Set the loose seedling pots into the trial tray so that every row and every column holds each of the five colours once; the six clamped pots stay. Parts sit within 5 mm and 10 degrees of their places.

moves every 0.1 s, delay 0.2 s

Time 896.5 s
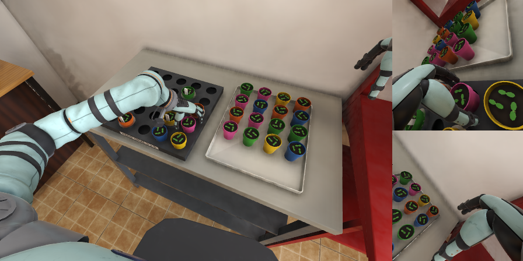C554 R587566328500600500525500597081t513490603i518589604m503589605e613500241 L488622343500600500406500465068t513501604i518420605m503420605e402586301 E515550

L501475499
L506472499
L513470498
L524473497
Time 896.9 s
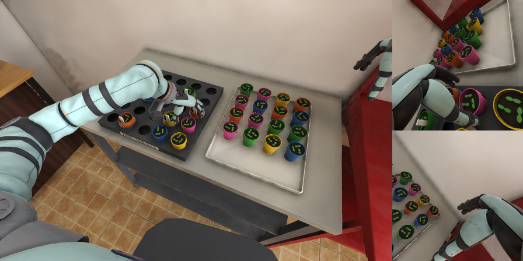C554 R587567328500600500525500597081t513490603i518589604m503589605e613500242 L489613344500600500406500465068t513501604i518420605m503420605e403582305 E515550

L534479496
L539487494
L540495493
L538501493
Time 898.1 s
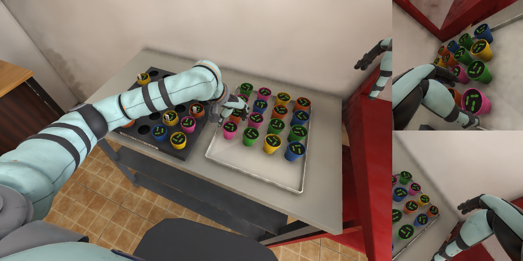C554 R587566328500600500525500597081t513490603i518589604m503589605e613500241 L523617339500600500406500465068t513501604i518420605m503420605e431586314 E515550

L498512500
L499509499
L499506499
L499502499
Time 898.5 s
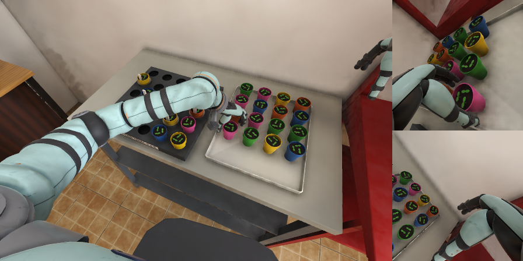C554 R587566328500600500525500597081t513490603i518589604m503589605e613500241 L523623339500600500406500465068t513501604i518420605m503420605e431590311 E515550

hold
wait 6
Lt500495500i500505500m500505500
hold
Lt500495500m500505500
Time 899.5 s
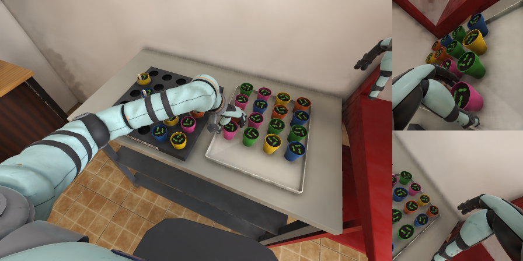C554 R587566328500600500525500597081t513490603i518589604m503589605e613500241 L523624339500600500406500465067t513501604i518421605m503421605e431590311 E515550

Lt500495500i500504500m500505500
Lt500495500i500505500m500505500
Lt500495500m500505500
Lt500495500i500505500m500505500
Lt500496500i500505500m500505500
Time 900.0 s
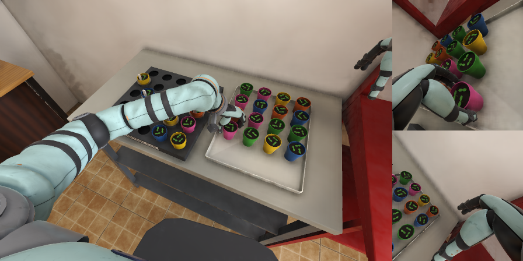C554 R587566328500600500525500597081t513490603i518589604m503589605e613500241 L523624339500600500406500465052t513493604i518428605m503429605e431590311 E515550

Lt500496500i500505500m500505500
Lt500498500i500501500m500501500
Lt500492499i500503499m500501499
Lt500487499i500506499m500503499
Lt500486498i500508499m500504499
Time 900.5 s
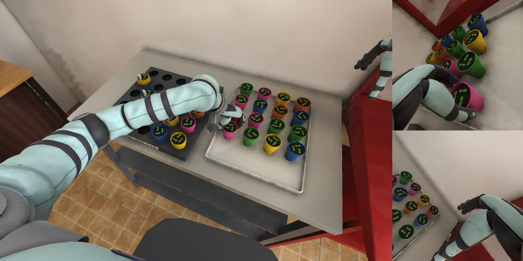C554 R587566328500600500525500597081t513490603i518589604m503589605e613500241 L523624339500600500406500465046t513491605i518432605m503432605e431590311 E515550

Lt501485498i500510499m501506499
hold
Li499510499
Lm500506499
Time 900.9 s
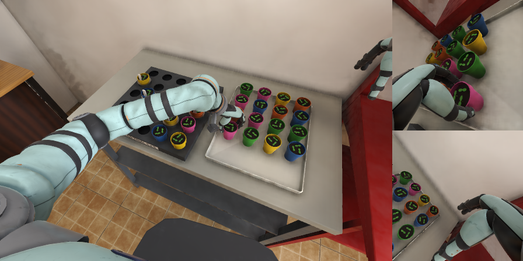C554 R587566328500600500525500597081t513490603i518589604m503589605e613500241 L523624339500600500406500465044t513489604i518432605m504433605e431590311 E515550

L499495499
L499489499
L499482499
L499476498
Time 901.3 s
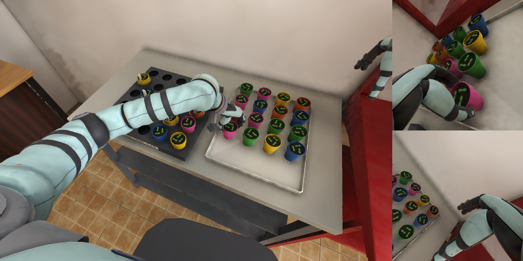C554 R587566328500600500525500597081t513490603i518589604m503589605e613500241 L523622339500600500406500465044t513489604i518432605m503433605e431589312 E515550

L499469500
L497464503
L489463507
L478466513
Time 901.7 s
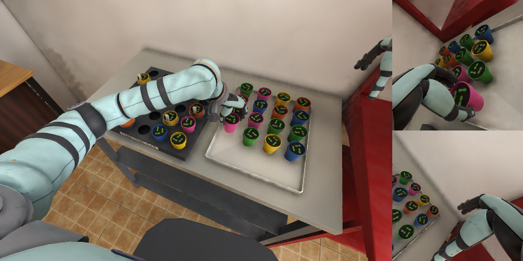C554 R587566328500600500525500597081t513490603i518589604m503589605e613500241 L522609340500600500406500465044t513489604i518432605m503433605e430582316 E515550

L469474518e480486501
L462485522
L460493524
L460498524
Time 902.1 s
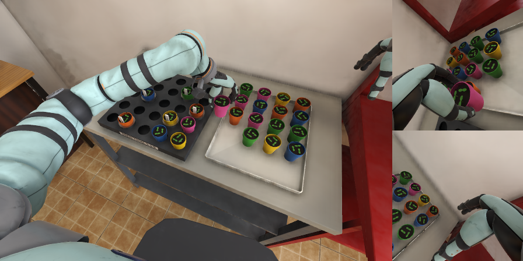C554 R587567328500600500525500597081t513490603i518589604m503589605e613500241 L509599348501600500406501465044t513489604i518433605m503433605e421575316 E515550

L462499523
L465498521
L467502518
L470507516
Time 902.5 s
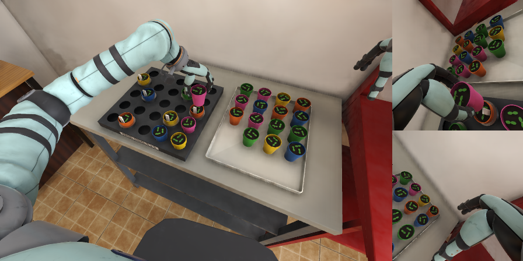C554 R587567328500600500525500597081t513490603i518589604m503589605e613500241 L493599358501600500406501465044t513489604i518433605m503433605e411573313 E515550

L475512514e494508494
L481517511
L487520507
L492522504
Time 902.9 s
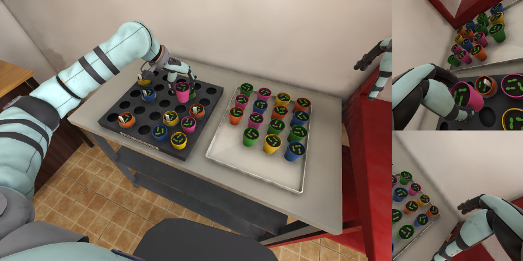C554 R587566328500600500525500597081t513490603i518589604m503589605e613500241 L481604365501600500406501465044t513489604i518433605m503433605e407576310 E515550

L495521502
L498519500
L499517498
L500515498
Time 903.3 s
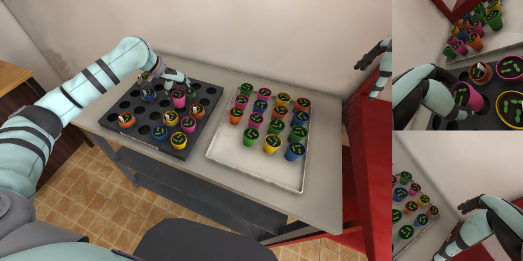C554 R587566328500600500525500597081t513490603i518589604m503589605e613500241 L479615367501600500406500465044t513489604i518433605m503433605e407581308 E515550

L500513499
L500511499
L500508499
L500505499
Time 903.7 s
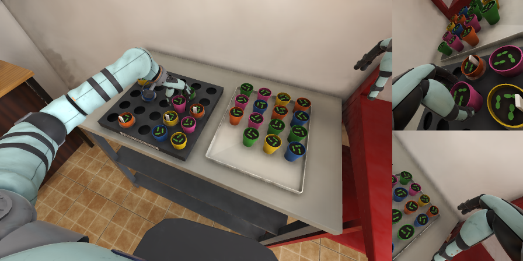C554 R587566328500600500525500597081t513490603i518589604m503589605e613500241 L479621367500600500406500465044t513489604i518433605m503433605e408584306 E515550

L500503499
hold
hold
hold
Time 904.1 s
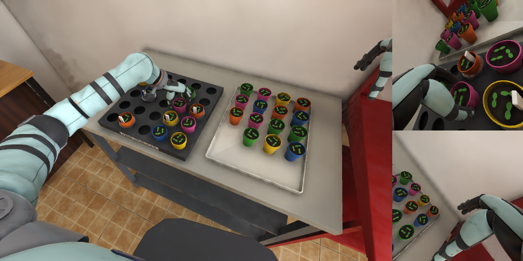C554 R587566328500600500525500597081t513490603i518589604m503589605e613500241 L479623367500600500406500465044t513489604i518433605m503433605e408585306 E515550

Lt500493500i500505500m500503500
Lt499500500i500501500m500501500
Lt500501500i500499500m500499500
Lt500501500i500498500m500498500
Lt500501500i500497500m500497500
Lt500502500i500497500m500497500
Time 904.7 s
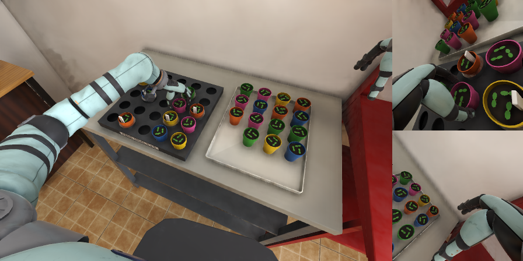C554 R587566328500600500525500597081t513490603i518589604m503589605e613500241 L479623367500600500406500465047t513491605i518431605m503432605e408585306 E515550

Lt500508500i500492500m500492500
Lt500509500i500491500m500490500
hold
hold
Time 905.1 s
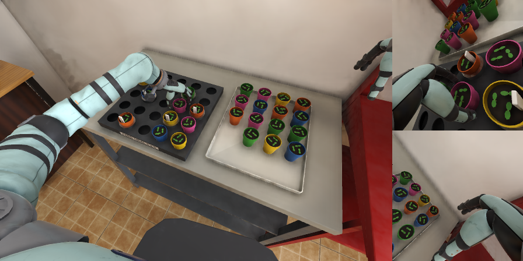C554 R587566328500600500525500597081t513490603i518589604m503589605e613500241 L479623367500600500406500465061t513497605i518423605m503424606e408585306 E515550

hold
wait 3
L500492499
L500485499
L500478499
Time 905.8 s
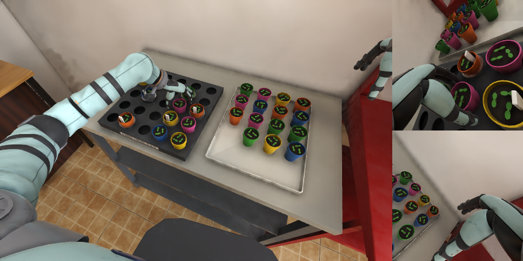C554 R587566328500600500525500597081t513490603i518589604m503589605e613500241 L479623367500600500406500465068t513501605i518420605m503420605e408585306 E515550

L502473498
L508469494
L516467490
L526474485
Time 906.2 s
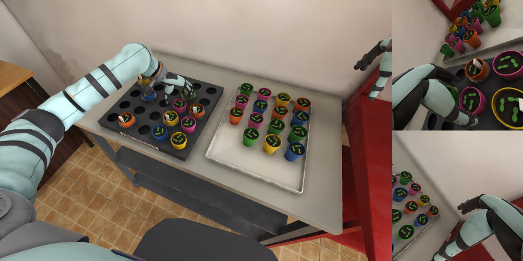C554 R587566328500600500525500597081t513490603i518589604m503589605e613500241 L480613366500600500406500465068t513501605i518420605m503420605e407579309 E515550

L536482479
L541490476
L542496475e525506508
L543498474
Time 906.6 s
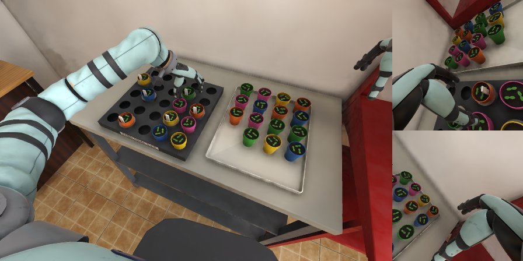C554 R587566328500600500525500597081t513490603i518589604m503589605e613500241 L493604359500600500406500465068t513501605i518420605m503420605e413576313 E515550

L543499474
L544499475
L544498475
L544498475
